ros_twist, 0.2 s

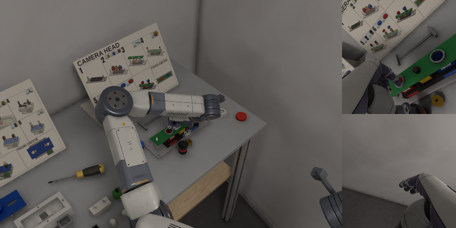R 519 42 274, 0 0 -100, 100 0 0, 96, tips 15 -12 123, 21 106 124, 4 106 125, -13 107 122, -28 104 102. L 283 633 92, -14 -4 -99, 51 -86 -4, 21, tips 15 -22 124, 15 -72 125, 6 -43 74, -10 -40 66, -21 -39 59. Base. Camera -17 -206 1097, 21 67 -72, 95 -30 0

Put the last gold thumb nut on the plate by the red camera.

right_twist: {linear: {x: 0.000, y: 0.000, z: 0.000}, angular: {x: 0.00, y: 0.00, z: 0.00}}
right_gripper: {position: 0.096}
right_thumb: {thumb_x: 0.000, thumb_y: 0.000, thumb_z: 0.000}
right_index: {index_x: 0.000, index_y: 0.000, index_z: 0.000}
right_middle: {middle_x: 0.000, middle_y: 0.000, middle_z: 0.000}
right_ring: {ring_x: 0.000, ring_y: 0.000, ring_z: 0.000}
right_little: {little_x: 0.000, little_y: 0.000, little_z: 0.000}
left_twist: {linear: {x: 0.028, y: -0.002, z: -0.010}, angular: {x: 0.05, y: 0.02, z: 0.70}}
left_gripper: {position: 0.021}
left_thumb: {thumb_x: 0.000, thumb_y: 0.000, thumb_z: 0.000}
left_index: {index_x: 0.000, index_y: 0.000, index_z: 0.000}
left_middle: {middle_x: 0.000, middle_y: 0.000, middle_z: 0.000}
left_ring: {ring_x: 0.000, ring_y: 0.000, ring_z: 0.000}
left_little: {little_x: 0.000, little_y: 0.000, little_z: 0.000}
cmd_vel: {linear: {x: 0.000, y: 0.000}, angular: {z: 0.00}}
